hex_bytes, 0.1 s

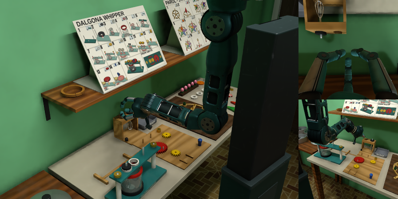R -115 710 1286, -73 39 56, -68 -47 -56, 17, tips 0 -17 153, 15 9 152, -15 9 152. Base. Camera 1698, 0 45 89, 100 0 0

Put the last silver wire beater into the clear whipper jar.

79373A865800800800E1E800800800800800800800800800800800800
